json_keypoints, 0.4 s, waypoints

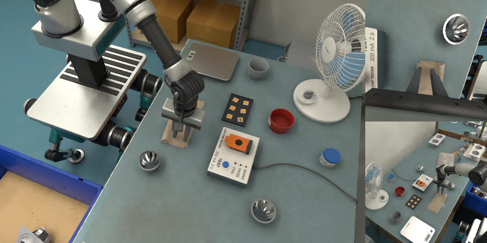R 223 555 31, -1 -9 -100, 2 -100 9, 28. Camera 702 757 890, -52 -21 -83, -37 93 -1
{"arm": {"points": [223.4, 565.8, 150.4, 222.2, 578.8, 28.7, 223.0, 531.2, 33.0]}}

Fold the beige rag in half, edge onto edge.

{"arm": {"points": [230.0, 549.1, 139.7, 228.2, 570.4, 19.2, 230.1, 522.6, 20.2]}}
